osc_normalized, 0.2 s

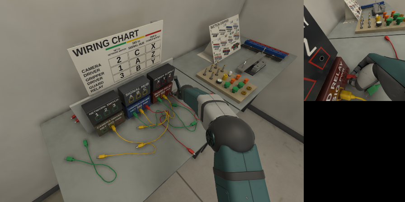R 468 662 49, -23 72 -65, 91 -7 -41, 2, tips 15 34 124, 16 57 125, 7 45 63. Base. Head 53 49. Camera -13 235 698, 40 53 -75, 79 -61 0

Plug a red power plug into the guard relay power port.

[-0.002, 0.011, 0.000, 0.004, 0.008, -0.009, 1.00, 0.000, 0.000, 0.000, 0.000, 0.000, 0.000, 0.000, 0.000, 0.000, 0.000, 0.000, 0.000, 0.000, 0.000]
